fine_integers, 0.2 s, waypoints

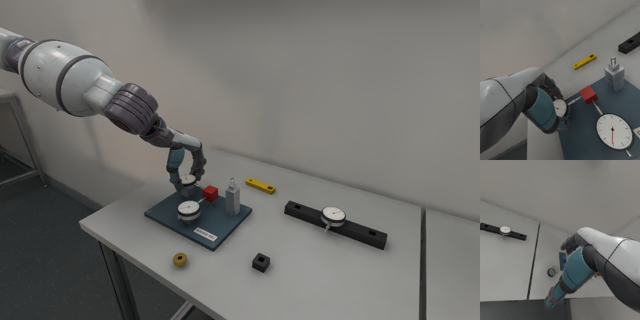R 655 -272 297, 0 0 -100, 100 0 0, 119, tips 21 -13 152, 30 130 154, 6 130 155. L 614 335 66, 0 0 -100, -94 -35 0, 47, tips 22 -25 153, 29 -91 154, 6 -93 154. Camera 364 -251 439, 53 72 -45, 81 -59 0
65497,-27241,29729,22210,22206,6,11900,2127,-1348,15194,2996,12959,15360,573,13027,15451,61379,33458,6638,25771,-17923,56,4655,2197,-2476,15296,2933,-9071,15448,559,-9272,15432

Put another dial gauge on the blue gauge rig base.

65500,-27238,29743,22215,22204,12,11900,2126,-1344,15195,2996,12954,15362,572,13023,15453,61378,33458,5638,25791,-17778,-30,3163,2370,-5462,14556,2867,-7233,15046,624,-8027,15116
